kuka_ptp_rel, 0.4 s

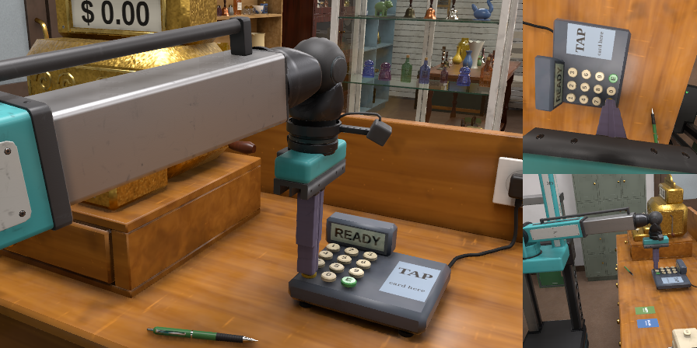R joints -77 96 252 0 -96 77, 226 749 60, 0 0 -100, 0 -100 0, 0. Torso joints 630. Camera 502 98 413, -45 84 -30, 88 48 2

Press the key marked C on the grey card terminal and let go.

PTP_REL {A1 0.03, A2 2.80, A3 1.7, A4 -0.05, A5 -2.79, A6 -0.04}
GRIP(40.0)
